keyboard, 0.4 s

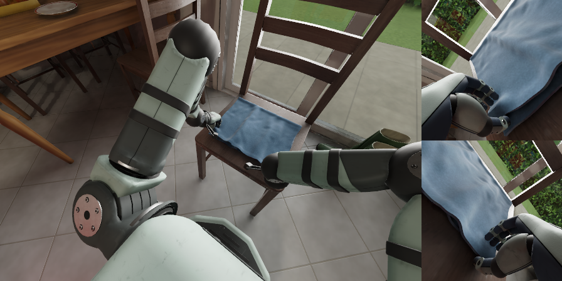R 241 578 280, 9 99 12, 57 -15 81, 30, tips 13 18 104, 18 60 105, 3 60 105, -10 61 102. L 18 576 470, 4 100 7, -58 8 -81, 29, tips 12 -18 104, 18 -60 105, 3 -60 105, -10 -61 102. Camera 1050, 0 82 57, 100 0 0

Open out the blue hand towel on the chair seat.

R> d4 r2 w4 k1 j1 x12 thumb 0 5 0 index 0 -5 0 middle 0 -6 0 ring 0 -6 0 L> d3 r1 w4 k1 j1 x12 thumb 0 -5 0 index 0 5 0 middle 0 6 0 ring 0 6 0
